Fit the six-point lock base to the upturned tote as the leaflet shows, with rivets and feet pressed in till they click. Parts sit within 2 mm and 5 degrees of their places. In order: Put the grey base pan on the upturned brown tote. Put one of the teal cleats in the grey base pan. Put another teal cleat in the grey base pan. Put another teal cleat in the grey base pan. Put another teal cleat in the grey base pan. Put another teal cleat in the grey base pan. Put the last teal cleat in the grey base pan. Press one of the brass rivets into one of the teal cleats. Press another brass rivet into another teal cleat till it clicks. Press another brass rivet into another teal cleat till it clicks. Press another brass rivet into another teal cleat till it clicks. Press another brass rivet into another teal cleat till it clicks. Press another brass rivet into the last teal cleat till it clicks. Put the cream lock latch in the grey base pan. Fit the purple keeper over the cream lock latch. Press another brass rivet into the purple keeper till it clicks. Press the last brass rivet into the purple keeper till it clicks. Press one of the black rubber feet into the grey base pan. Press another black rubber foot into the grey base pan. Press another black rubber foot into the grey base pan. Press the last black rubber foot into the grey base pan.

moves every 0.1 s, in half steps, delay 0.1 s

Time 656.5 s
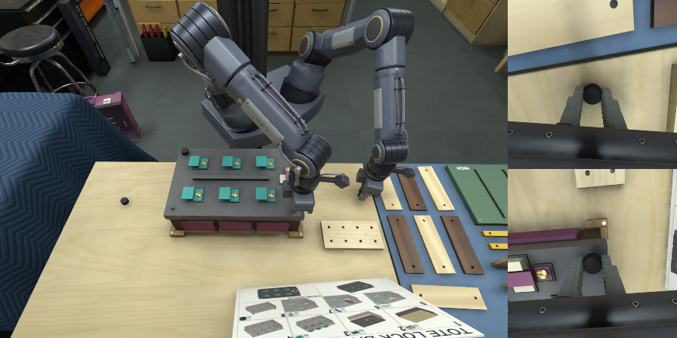C553 R525659334500600500499500400023e471560376 L588691364500600500473500404022e582579422

hold
R500498502
R500496502
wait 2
R500496502498500500514 L486472509
R500498502498500500509 L469446515
L443432523
L423434529
L413434532
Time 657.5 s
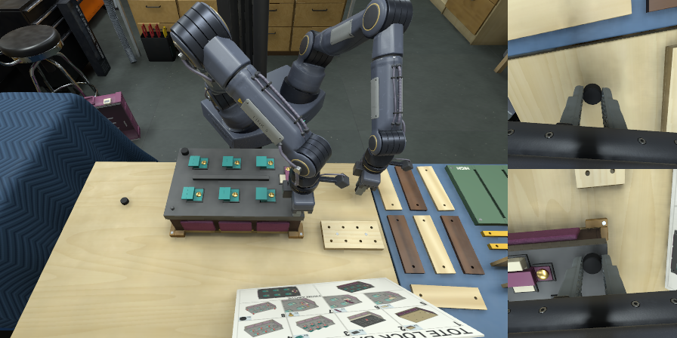C553 R525659334500600500499500400032e471560377 L580681367501600499473499404022e576569428

R500496502 L411432534
R500482502 L413434534e468458539
R496466504 L413436534
R476456507500502500500 L413436534
R450458512500504500510 L413436534
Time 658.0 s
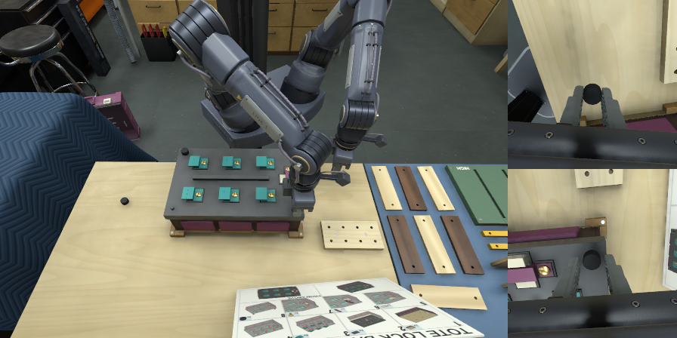C553 R524654334500600500499500400032e469558379 L557664375501600499473499404022e566558439

R419472518500504500500 L409436534
R399488523500504500500 L409444534
R391498523500506500500 L409464534
R389498525500506500500 L413484534
R387498525500506500500 L437508527
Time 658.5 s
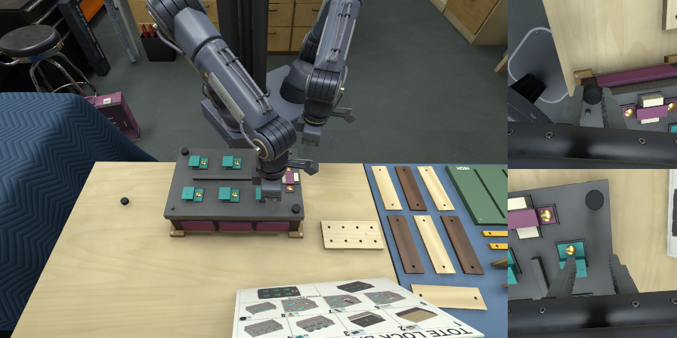C553 R500650338501600500494500400042e456552394 L533651383501600499473500404022e556552447

R391498525500506500500 L467520515
R387500523500508502500 L486516507
R389498523500506502500
R387498525500506502500 L500500502
R385498525500506500500
